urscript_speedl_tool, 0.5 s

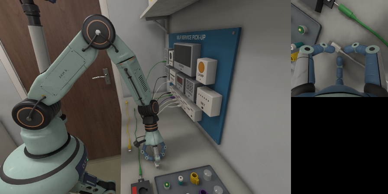R 0 531 439, 6 93 -35, -15 36 92, 26, tips 0 -21 133, 18 11 133, -18 11 133. Base. Camera 539, -4 42 91, 100 9 0

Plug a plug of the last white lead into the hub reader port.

speedl(in_tool([0.000, 0.004, 0.009, 0.00, 0.00, 0.00]), a=5)
rq_move(226)
set_thumb([0.000, 0.011, 0.000])
set_index([-0.007, -0.005, -0.001])
set_middle([0.007, -0.004, -0.001])
set_base([0.000, 0.000, 0.000])
